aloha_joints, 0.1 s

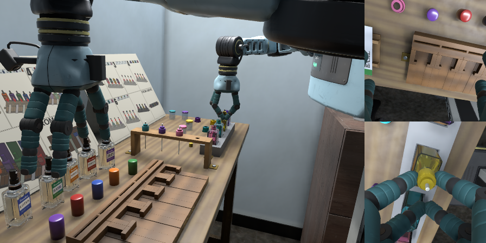R joints 44 85 -52 141 -99 87 51, 313 -275 87, 0 0 -100, -100 -8 0, 13, tips 19 -13 131, 19 16 131, -19 5 130, -19 -6 130. L joints 88 50 -81 83 -92 98 -57, 539 284 165, 0 0 -100, 0 -100 0, 112, tips 19 66 131, 19 -66 131, -19 -66 131, -19 66 131. Torso joints 640. Base. Camera 349 613 301, 11 -96 -27, -99 -13 4
[1.544, 0.864, -1.413, 1.451, -1.606, 1.705, -0.987, 1.00, 0.019, 0.066, 0.131, 0.019, -0.066, 0.131, -0.019, -0.066, 0.131, -0.019, 0.066, 0.131, 0.760, 1.486, -0.914, 2.465, -1.729, 1.525, 0.884, 0.11, 0.019, -0.013, 0.131, 0.019, 0.016, 0.131, -0.019, 0.005, 0.130, -0.019, -0.006, 0.130, 0.640, 0.000, 0.000, 0.000]

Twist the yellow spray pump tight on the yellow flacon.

[1.544, 0.865, -1.413, 1.452, -1.606, 1.705, -0.987, 1.00, 0.019, 0.066, 0.131, 0.019, -0.066, 0.131, -0.019, -0.066, 0.131, -0.019, 0.066, 0.131, 0.759, 1.486, -0.915, 2.463, -1.729, 1.526, 0.890, 0.00, 0.019, -0.001, 0.126, 0.019, -0.004, 0.122, -0.019, -0.011, 0.122, -0.019, 0.010, 0.121, 0.640, 0.000, 0.000, 0.000]
